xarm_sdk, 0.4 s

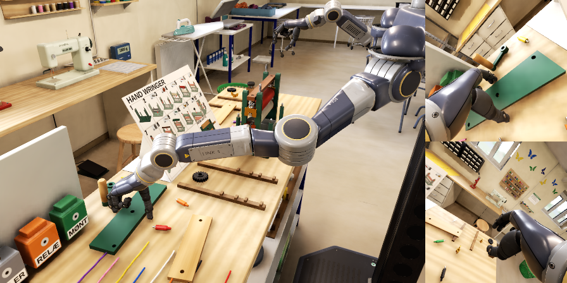R 488 -357 313, 42 0 -91, 91 0 42, 44, tips 15 17 124, 23 76 126, 7 76 125, -10 40 66, -22 39 60. L 650 546 14, -1 9 -100, -100 -9 0, 89, tips 15 5 124, 23 -99 126, 7 -99 125, -10 -40 66, -21 -39 60. Base. Camera 158 1096 600, 37 -81 -47, -91 -41 0
right.set_servo_cartesian([488.0, -356.8, 313.0, 155.0, 0.2, 89.8])
right.set_gripper_position(388)
right.move_thumb(15.0, 17.3, 124.4)
right.move_index(23.5, 76.0, 125.6)
right.move_middle(6.5, 76.2, 125.0)
right.move_ring(-10.1, 40.1, 66.3)
right.move_little(-21.5, 38.8, 60.0)
left.set_servo_cartesian([650.2, 546.2, 14.2, 180.0, 5.1, -84.7])
left.set_gripper_position(784)
left.move_thumb(14.9, 4.9, 124.4)
left.move_index(23.5, -98.5, 125.6)
left.move_middle(6.8, -98.7, 125.4)
left.move_ring(-9.6, -40.0, 66.0)
left.move_little(-21.1, -39.0, 59.6)
base.move(0.0, 0.0, 0.0)

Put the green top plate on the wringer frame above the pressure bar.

right.set_servo_cartesian([488.1, -357.2, 312.4, 155.2, 0.1, 89.8])
right.move_thumb(15.0, 17.4, 124.4)
right.move_index(22.8, 76.3, 125.6)
right.move_middle(7.3, 75.9, 124.9)
right.move_ring(-10.1, 40.0, 65.9)
right.move_little(-21.3, 38.7, 60.0)
left.set_servo_cartesian([650.3, 546.0, 13.4, 179.8, 5.0, -84.7])
left.set_gripper_position(532)
left.move_thumb(15.1, -11.0, 124.7)
left.move_index(23.4, -84.7, 125.5)
left.move_middle(6.3, -82.2, 125.4)
left.move_ring(-9.7, -40.6, 65.2)
left.move_little(-20.9, -39.0, 59.6)
